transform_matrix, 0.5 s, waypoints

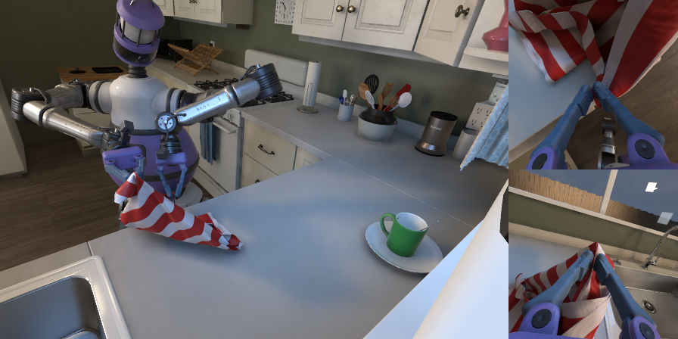R 603 271 1132, 75 66 2, 66 -75 0, 3. L 430 283 977, 47 20 -86, 39 -92 0, 2. Camera 1100 587 1471, -87 -9 -49, -14 99 7
right matrix: -0.019 0.660 0.751 0.603 -0.015 -0.752 0.660 0.271 1.000 0.001 0.025 1.132; gripper: 0.003
left matrix: 0.789 0.390 0.474 0.430 0.333 -0.921 0.203 0.283 0.516 -0.002 -0.857 0.977; gripper: 0.002

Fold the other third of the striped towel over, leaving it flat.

right matrix: -0.021 0.659 0.752 0.603 -0.017 -0.752 0.659 0.270 1.000 0.001 0.027 1.134; gripper: 0.006
left matrix: 0.790 0.389 0.474 0.430 0.333 -0.921 0.200 0.281 0.515 0.000 -0.857 0.974; gripper: 0.004
